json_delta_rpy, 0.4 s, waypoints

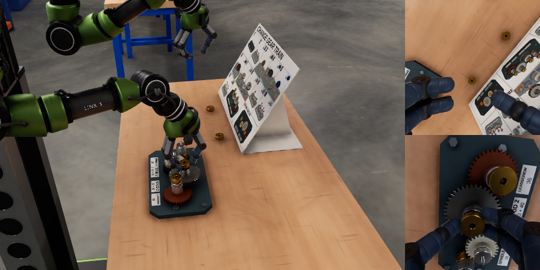R 355 -108 86, 1 0 -100, -97 -23 -1, 22, tips 0 -21 146, 12 18 147, -12 17 147. L 419 203 252, 0 0 -100, 85 52 0, 38, tips 0 28 130, 12 -27 130, -12 -27 131. Base. Camera 327 -951 698, 8 84 -53, 99 -10 -2

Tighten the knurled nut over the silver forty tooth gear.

{"right": {"position": {"x": -1.4, "y": 0.2, "z": -0.3}, "rotation": {"roll": 0.0, "pitch": 0.1, "yaw": -20.0}, "grip": 0.04, "thumb": {"thumb_x": 0.0, "thumb_y": 10.4, "thumb_z": -4.0}, "index": {"index_x": 0.0, "index_y": -5.6, "index_z": -1.8}, "middle": {"middle_x": 0.0, "middle_y": -8.2, "middle_z": -2.8}}, "left": {"position": {"x": -0.3, "y": 0.1, "z": 0.1}, "thumb": {"thumb_x": 0.0, "thumb_y": -0.3, "thumb_z": 0.2}, "index": {"index_x": 0.0, "index_y": -0.1, "index_z": -0.1}, "middle": {"middle_x": 0.0, "middle_y": 0.0, "middle_z": -0.2}}}
